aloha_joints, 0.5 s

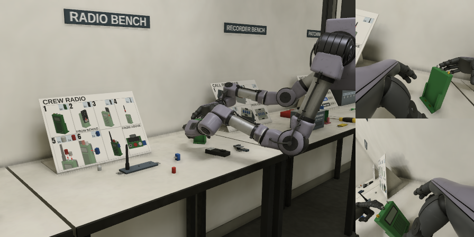R joints 44 -5 55 57 -71 1, 667 -5 905, -27 83 -50, 95 31 0, 96, tips 15 -12 123, 26 105 124, 5 106 125, -16 106 122, -40 102 103. L joints 12 8 98 51 -53 11, 599 162 872, 22 -77 -60, -97 -9 -23, 85, tips 15 3 125, 25 -97 126, 5 -97 125, -11 -40 65, -27 -37 59. Torso joints 421. Base. Camera -166 1464 1229, 55 -81 -19, -83 -56 -1
[0.212, 0.132, 1.706, 0.894, -0.920, 0.201, 0.89, 0.015, 0.003, 0.125, 0.025, -0.097, 0.126, 0.005, -0.097, 0.125, -0.011, -0.040, 0.065, -0.027, -0.037, 0.059, 0.776, -0.087, 0.964, 0.998, -1.237, 0.023, 1.00, 0.015, -0.012, 0.123, 0.026, 0.105, 0.124, 0.005, 0.106, 0.125, -0.016, 0.106, 0.122, -0.040, 0.102, 0.103, 0.421, 0.000, 0.000, 0.000]

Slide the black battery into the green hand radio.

[0.208, 0.257, 1.926, 1.078, -1.271, -0.360, 0.89, 0.015, 0.003, 0.125, 0.025, -0.097, 0.126, 0.005, -0.097, 0.125, -0.011, -0.040, 0.065, -0.027, -0.037, 0.059, 0.776, -0.086, 0.964, 0.998, -1.237, 0.023, 1.00, 0.015, -0.012, 0.123, 0.026, 0.105, 0.124, 0.005, 0.106, 0.125, -0.016, 0.106, 0.122, -0.040, 0.102, 0.103, 0.421, 0.000, 0.000, 0.000]
